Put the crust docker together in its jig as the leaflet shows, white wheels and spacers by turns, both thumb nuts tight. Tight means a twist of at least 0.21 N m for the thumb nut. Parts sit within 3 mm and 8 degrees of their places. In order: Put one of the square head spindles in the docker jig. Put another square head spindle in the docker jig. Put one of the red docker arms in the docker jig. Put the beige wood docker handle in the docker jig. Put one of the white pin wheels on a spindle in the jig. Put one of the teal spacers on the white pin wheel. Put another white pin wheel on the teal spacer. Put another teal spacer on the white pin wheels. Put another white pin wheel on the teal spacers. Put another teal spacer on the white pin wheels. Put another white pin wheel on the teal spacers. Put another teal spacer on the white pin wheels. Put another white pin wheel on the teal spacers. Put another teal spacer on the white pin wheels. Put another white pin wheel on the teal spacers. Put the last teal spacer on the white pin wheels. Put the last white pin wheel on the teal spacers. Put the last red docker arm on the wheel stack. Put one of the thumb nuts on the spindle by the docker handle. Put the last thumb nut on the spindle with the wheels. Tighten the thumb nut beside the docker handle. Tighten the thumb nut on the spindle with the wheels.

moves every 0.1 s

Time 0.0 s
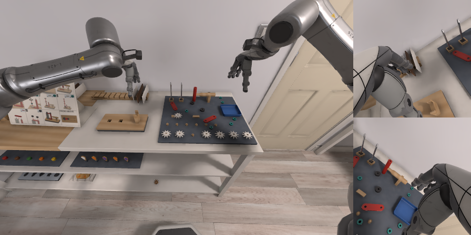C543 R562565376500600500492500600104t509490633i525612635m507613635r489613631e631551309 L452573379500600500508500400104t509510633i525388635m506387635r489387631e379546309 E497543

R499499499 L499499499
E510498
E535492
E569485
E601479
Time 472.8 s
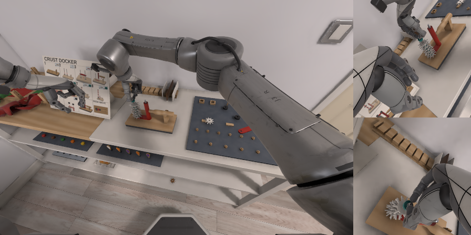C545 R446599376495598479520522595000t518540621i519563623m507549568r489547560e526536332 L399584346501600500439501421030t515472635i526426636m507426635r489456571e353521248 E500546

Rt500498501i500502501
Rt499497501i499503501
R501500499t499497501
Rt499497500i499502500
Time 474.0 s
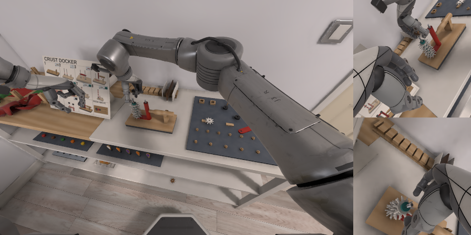C545 R446599376495598479520522595029t515520622i517582623m507547580r489543571e526536332 L399584346501600500439501421030t515472635i526426636m507426635r489456571e353521248 E500546

hold
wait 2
R501494498
R501489498
R501480499
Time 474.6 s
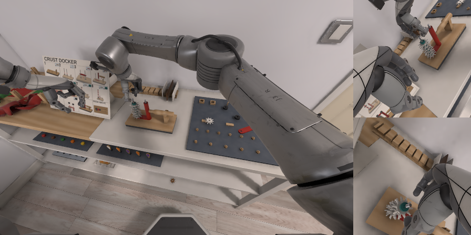C545 R446596376495598479520522595029t515520622i517582623m507547580r489543571e526535331 L399584346501600500439500421030t515472635i526426636m507426635r489456571e353521248 E500546

R503474499
R512470498501500500500
R524473497502500500500
R539485496503501500500
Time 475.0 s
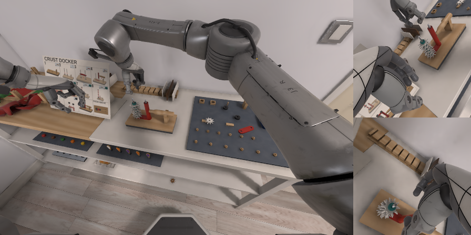C545 R452585376495598481521520596029t515520622i517582623m507547580r489543571e532528332 L399584346501600500439501421030t515472635i526426636m507426635r489456571e353521248 E500546

R550499495503501499500
R554506495502501499500
R554507495502501499500
R554507495502501498500
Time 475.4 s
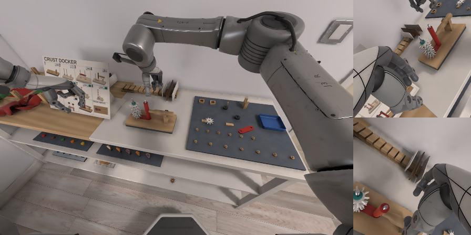C545 R474588374495599486522515596029t515520622i517582623m507547580r489543571e553525335 L399584346501600500439501421030t515472635i526426636m507426635r489456571e352521248 E500546

R554507495503501498500
R555507495503501498500
R555508495502501498500
R554507495502501498500
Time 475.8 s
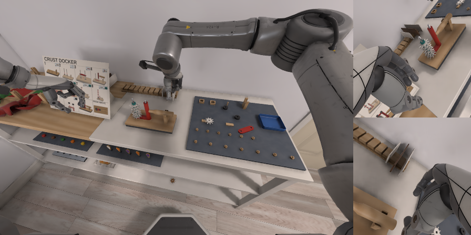C545 R493591373496599490524510597029t515520622i517582623m507547580r489543571e574524334 L399584346501600500439501421030t515472635i526426636m507426635r489456571e352521248 E500546

R554507495503501498500
R555507495
R555507495502501499500
R554508494503501498500
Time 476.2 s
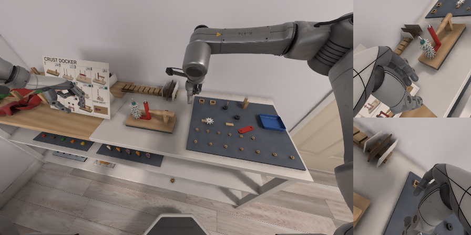C545 R518594372498600495525505597029t515520622i517582623m507547580r489543571e594524329 L399584346501600500439501421030t515472635i526426636m507426635r489456571e352521248 E500546

R554510495504501498500
R550517495503501498500
R545525496503501499500
R536534497
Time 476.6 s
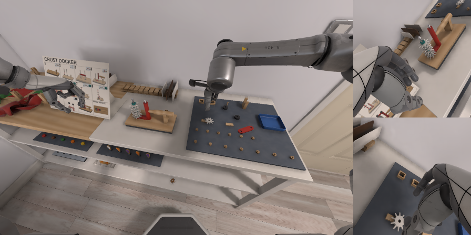C545 R538603371500600500526500596029t515520622i517582623m507547580r489543571e611527321 L398584346501600500439501421030t515472635i526426636m507426635r489456571e352521248 E500546

R526540497
R514541498
R507538499
R502531499
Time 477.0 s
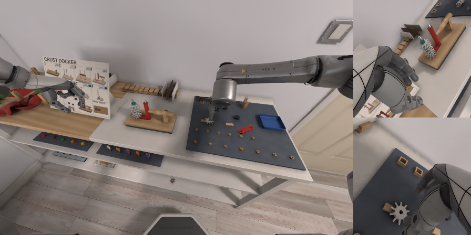C545 R544620371500600500526500596029t515520622i517582623m507547580r489543571e615536320 L398584346501600500439501421030t515472635i526426636m507426635r489456571e352521248 E500546

R501524499
R501516499
R501511499
hold
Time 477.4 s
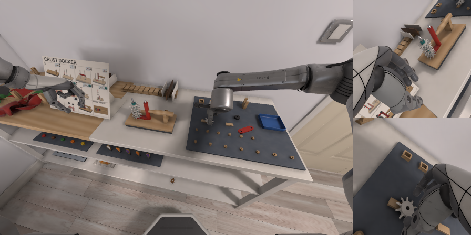C545 R543626371500600500526500596029t515520622i517582623m507547580r489543571e614541321 L398584346501600500439501421030t515472635i526426636m507426635r489456571e352521248 E500546

hold
hold
R501500499
R501501499
R501503499
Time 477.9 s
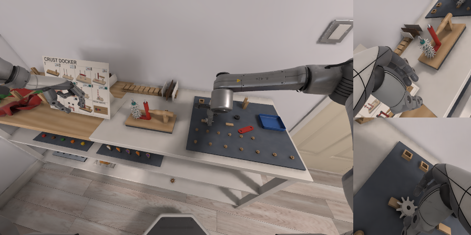C545 R544627371500600500526500596029t515520622i517582623m507547580r489543571e614541321 L398584346501600500439501421030t515472635i526426636m507426635r489456571e352521248 E500546

R501504499
R501504499
R500504499
R500504499
